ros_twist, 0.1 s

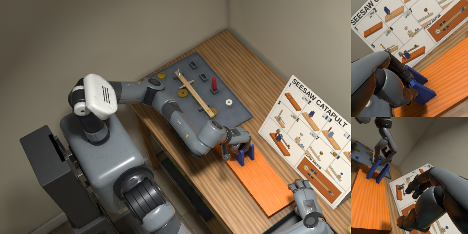R 521 -390 152, 21 45 -87, 37 79 50, 49, tips 17 14 124, 27 80 125, 6 80 124, -16 81 121. L 487 -125 122, 1 -1 -100, -100 4 -1, 4, tips 17 -36 123, 24 -56 125, 6 -56 124, -14 -43 56. Camera -1 -751 1562, 21 52 -83, 85 -52 -11

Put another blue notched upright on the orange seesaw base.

right_twist: {linear: {x: 0.000, y: 0.000, z: 0.000}, angular: {x: 0.00, y: 0.00, z: 0.00}}
right_gripper: {position: 0.050}
right_thumb: {thumb_x: 0.000, thumb_y: 0.000, thumb_z: 0.000}
right_index: {index_x: 0.000, index_y: 0.000, index_z: 0.000}
right_middle: {middle_x: 0.000, middle_y: 0.000, middle_z: 0.000}
right_ring: {ring_x: 0.000, ring_y: 0.000, ring_z: 0.000}
left_twist: {linear: {x: 0.002, y: -0.003, z: -0.008}, angular: {x: 0.00, y: 0.00, z: 0.00}}
left_gripper: {position: 0.000}
left_thumb: {thumb_x: 0.000, thumb_y: 0.000, thumb_z: 0.000}
left_index: {index_x: 0.000, index_y: 0.000, index_z: 0.000}
left_middle: {middle_x: 0.000, middle_y: 0.000, middle_z: 0.000}
left_ring: {ring_x: 0.000, ring_y: 0.000, ring_z: 0.000}
